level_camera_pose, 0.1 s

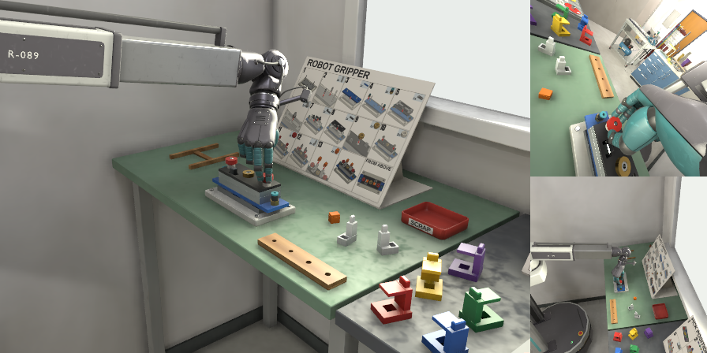R 2 434 1078, 1 100 0, -18 0 -98, 19, tips 14 30 121, 24 65 123, 6 64 122, -8 28 65, -17 31 56. Base. Camera 529, 0 38 93, 100 0 0
R501608519501600500482500402019t500500500i500500500m500500500r500500500l500500500 B500500500

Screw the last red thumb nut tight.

R501608519500600500482500402004t504512496i499494499m500496498r500500499l500500502
